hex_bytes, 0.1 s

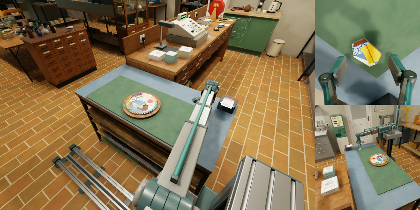R 336 748 743, 0 100 0, -20 0 98, 73. Base. Camera 1601, 0 68 74, 100 0 0

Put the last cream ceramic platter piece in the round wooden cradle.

7FF7FF83F8008008003E2800800800
